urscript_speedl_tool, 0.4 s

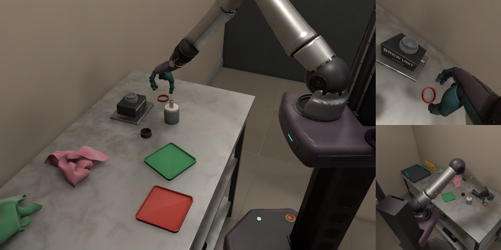R -92 715 1173, 0 100 1, -90 0 43, 59, tips 15 10 125, 24 83 125, 7 84 125, -10 40 66, -21 39 60. Base. Camera 766, 1 61 79, 100 -2 0

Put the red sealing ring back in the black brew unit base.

speedl(in_tool([0.001, 0.001, 0.013, 0.01, 0.01, 0.00]), a=5)
rq_move(99)
set_thumb([0.000, 0.000, 0.000])
set_index([0.000, 0.000, 0.000])
set_middle([0.000, 0.000, 0.000])
set_ring([0.000, 0.000, 0.000])
set_little([0.000, 0.000, 0.000])
set_base([0.000, 0.000, 0.000])
